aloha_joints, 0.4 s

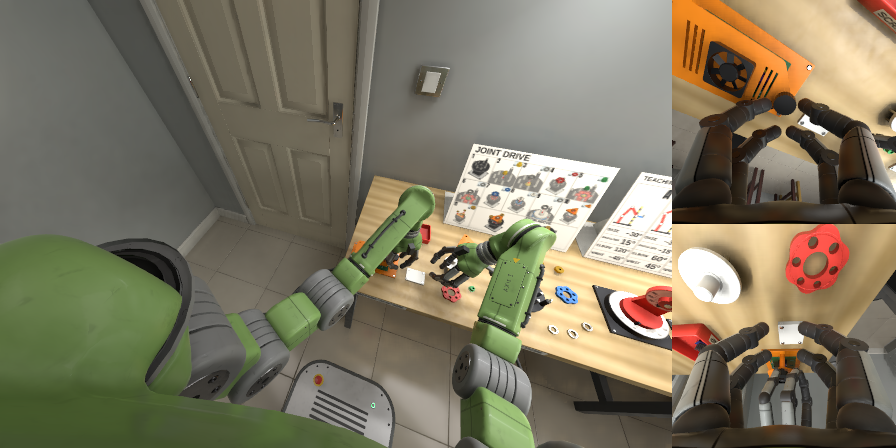R joints 10 -2 54 61 145 154 -64, 517 -161 61, -1 46 -89, -100 -3 0, 31, tips 19 -24 147, 18 24 146, -18 23 146, -18 -23 147. L joints -27 11 47 55 70 -155 -145, 503 -34 61, -7 -4 -100, 51 -86 0, 28, tips 19 23 145, 18 -22 145, -18 -10 146, -18 10 146. Torso joints 641. Base. Camera 104 25 701, 58 22 -79, 35 -94 0
[-0.468, 0.196, 0.827, 0.953, 1.224, -2.704, -2.528, 0.22, 0.019, 0.023, 0.145, 0.018, -0.022, 0.145, -0.018, -0.010, 0.146, -0.018, 0.010, 0.146, 0.175, -0.039, 0.937, 1.067, 2.527, 2.679, -1.123, 0.25, 0.019, -0.024, 0.147, 0.018, 0.024, 0.146, -0.018, 0.023, 0.146, -0.018, -0.023, 0.147, 0.641, 0.000, 0.000, 0.000]

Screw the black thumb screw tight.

[-0.469, 0.197, 0.835, 0.940, 1.207, -2.681, -2.468, 0.27, 0.019, 0.025, 0.146, 0.018, -0.024, 0.146, -0.018, -0.024, 0.147, -0.018, 0.024, 0.147, 0.175, -0.039, 0.937, 1.067, 2.527, 2.679, -1.123, 0.25, 0.019, -0.024, 0.147, 0.018, 0.024, 0.147, -0.018, 0.023, 0.146, -0.018, -0.023, 0.146, 0.641, 0.000, 0.000, 0.000]
